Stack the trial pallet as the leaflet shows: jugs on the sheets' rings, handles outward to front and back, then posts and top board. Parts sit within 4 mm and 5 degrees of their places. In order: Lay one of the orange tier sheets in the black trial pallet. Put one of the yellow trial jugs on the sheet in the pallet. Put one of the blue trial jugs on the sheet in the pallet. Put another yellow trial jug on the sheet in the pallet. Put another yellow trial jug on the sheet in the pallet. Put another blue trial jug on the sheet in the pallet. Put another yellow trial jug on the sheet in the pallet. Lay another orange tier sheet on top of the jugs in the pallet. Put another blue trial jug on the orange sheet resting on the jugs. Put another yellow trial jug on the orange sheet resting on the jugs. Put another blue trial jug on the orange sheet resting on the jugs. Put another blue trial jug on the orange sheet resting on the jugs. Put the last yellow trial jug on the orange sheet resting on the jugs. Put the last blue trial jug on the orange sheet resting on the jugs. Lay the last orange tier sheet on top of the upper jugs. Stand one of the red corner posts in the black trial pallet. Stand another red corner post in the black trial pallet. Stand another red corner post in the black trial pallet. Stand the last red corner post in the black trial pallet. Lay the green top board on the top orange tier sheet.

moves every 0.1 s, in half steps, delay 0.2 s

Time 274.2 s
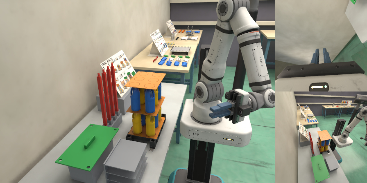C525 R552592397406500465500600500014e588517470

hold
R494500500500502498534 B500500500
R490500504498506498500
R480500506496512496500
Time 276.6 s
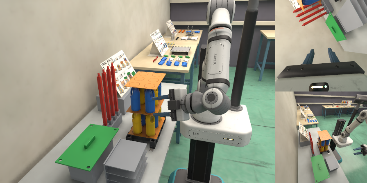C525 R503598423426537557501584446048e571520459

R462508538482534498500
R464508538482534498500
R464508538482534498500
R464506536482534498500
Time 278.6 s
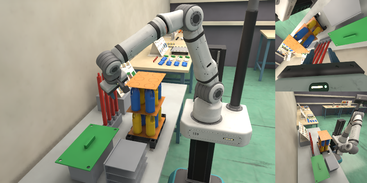C525 R466602466505583556423539449048e543525470

R462494556482534508500
R462496558484532508500
R462494560484532510500
R466490560484532510500
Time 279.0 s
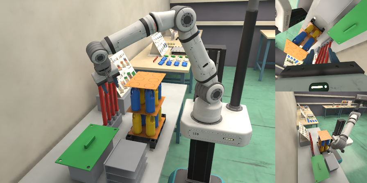C525 R458601477512590542411528465048e537526476

R468488564484534510500
R468488566484534510500
R470488568484532512500
R472484570484532512500
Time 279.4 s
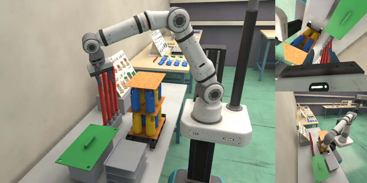C525 R452600488514594530404520483048e534527481

R472482572484534512500
R472482574486534514500
R474482578486532514500
R480478582486532514500
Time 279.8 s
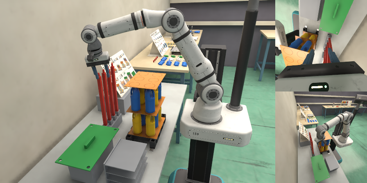C525 R445596505511598514401510508048e531529491

R480480584486532514500
R478490578488526512500
R476504566492520510500
R474518546
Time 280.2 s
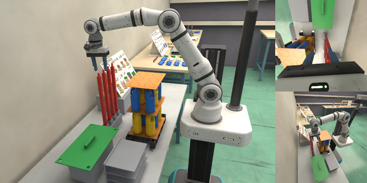C525 R441593520504600503404503527048e530530498

R474526528500504502500
R480524514
R488518510
R496508506
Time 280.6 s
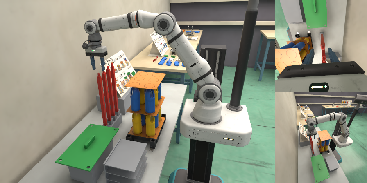C525 R436597528501600500406501533048e524534504

R498502502
hold
hold
R502508500
R502516502
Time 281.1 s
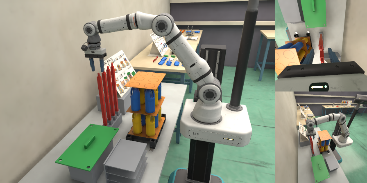C525 R435598529501600501406500533048e524535504

R502528502
R502540500
R502552500
R502560500498500502500
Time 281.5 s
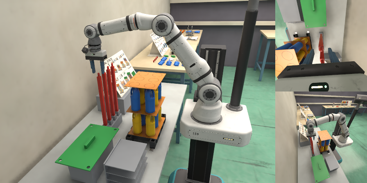C525 R435604530501600501406500533048e524535504

R500556500
R500544500
R498530498
R500520498
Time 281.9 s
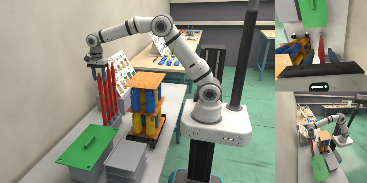C525 R435615530500600500406500533048e522536505

R500510500
hold
hold
R500498500500500500494
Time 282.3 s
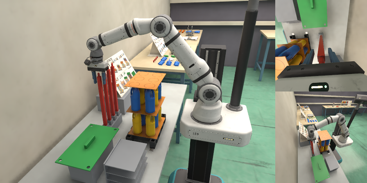C525 R435618529500600500406500533048e522536505

hold
hold
R500500500500500500494
hold
R500500500500500500494
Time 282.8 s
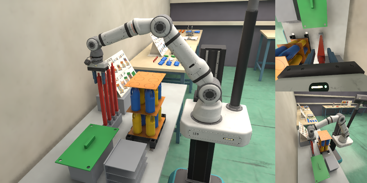C525 R435617529500600500406500533038e522536505

hold
R500500500500500500494
hold
R500500500500500500494
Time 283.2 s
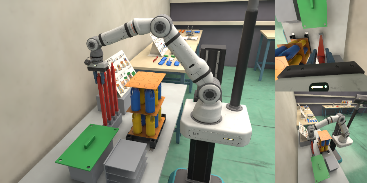C525 R435617530500600500406500533030e522536505

hold
R500500500500500500494
hold
R500500500500500500494
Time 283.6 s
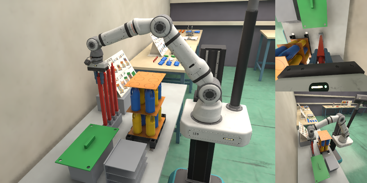C525 R435618530500600500406500533020e522536505

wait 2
R500494500
R500486500
R500474500
R500464500
R500454500
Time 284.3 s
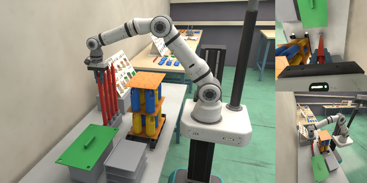C525 R435616530500600500406500533020e522536505

R500448498
R500436500
R500428500
R500422500
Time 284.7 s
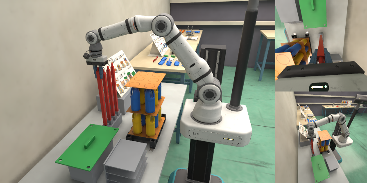C525 R435606529500600500406500533020e524535504

R500424496
R512438488
R528458476
R544480464
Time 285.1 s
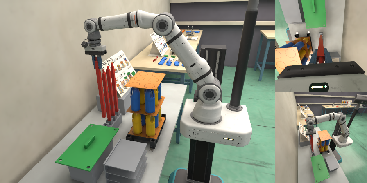C525 R435592529500600500406500533020e525534504

R554496454
R560502450
R564502452500500498500
R568506460
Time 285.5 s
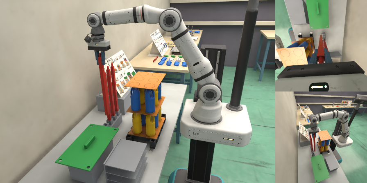C525 R443587523499600500406499533020e533528500

R570510466
R572510470
R572510472
R570510474
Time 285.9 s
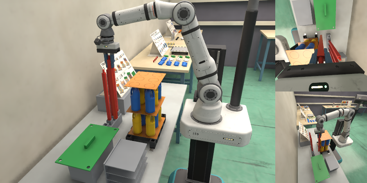C525 R457589514500600500406500533020e547521495

R572510474
R572512472
R574514472
R574512472
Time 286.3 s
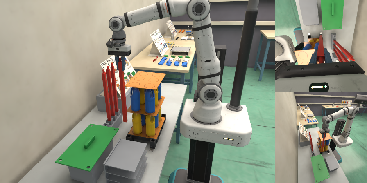C525 R472591508500600500406500533020e562517492

R574510474
R572510476
R572512478
R574512486
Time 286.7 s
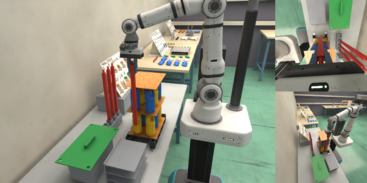C525 R487594503500600500406500533020e577515489

R574512492
R564514498
R550516502
R532518504
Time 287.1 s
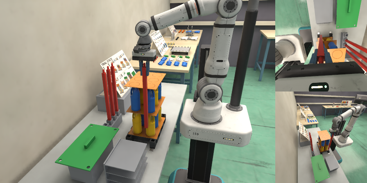C525 R502596499500600500406500533020e591516487

R520518506
R510516506
R504512504
R502506502
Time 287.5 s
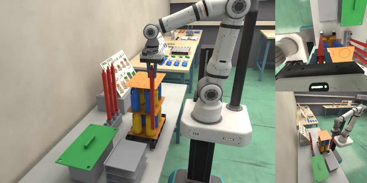C525 R511601500500600500406500533020e598517486

hold
hold
hold
R500504500
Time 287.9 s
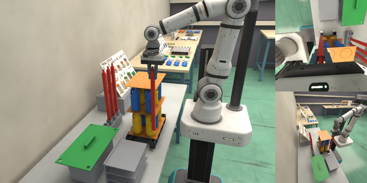C525 R511602501500600500406500533020e598517486

R500510502
R498516502
R498522500500500502500
R498530500
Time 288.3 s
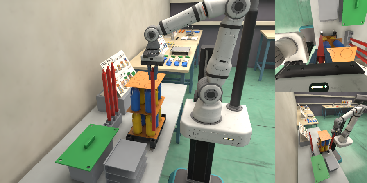C525 R511603501500600500406500533020e598517486

R498536500
R496538500
R496538500500502502500
R500532502
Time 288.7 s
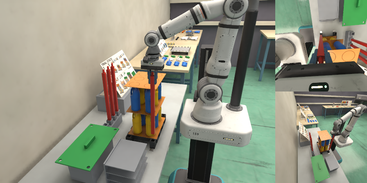C525 R510610501499600500406500533020e596516486

R502526502
R500518502
R500512500
hold
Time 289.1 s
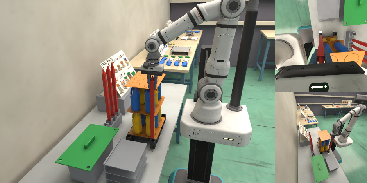C525 R510616501499600500406499534020e593516486

hold
hold
R500502500
R500506498500498500500
R500510498
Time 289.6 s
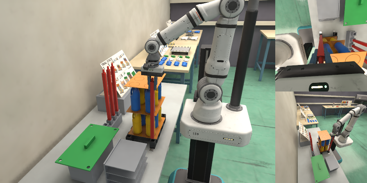C525 R510617501498600500406499534020e592516487

R500510498
R500510500
R500510500
R500510500
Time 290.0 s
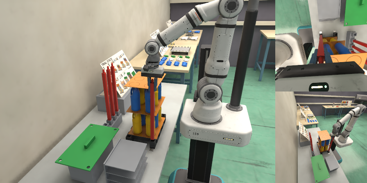C525 R510619501499600500406499533020e591516487

R500508500
hold
hold
hold
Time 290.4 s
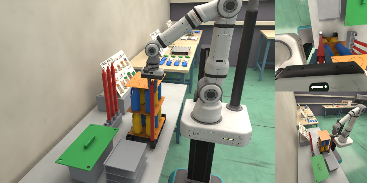C525 R510621501499600500406499533020e590516487

R500502500
R500506500
R500512500
R500516500
R500518498
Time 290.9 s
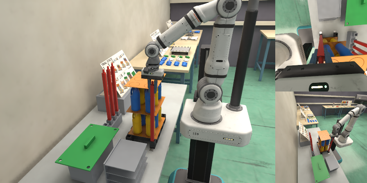C525 R510622501499600500406499533020e589516487

R500518498
R500516500
R500514500
R500510500
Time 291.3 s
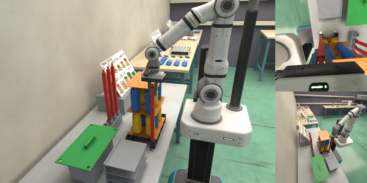C525 R510626501499600500406499533020e587515488

R500508500
hold
hold
hold
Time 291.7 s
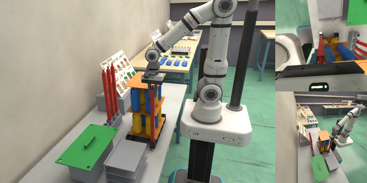C525 R510628501499600500406499533020e585515488

R500500498
R500502500
R500504500
R500506500
hold
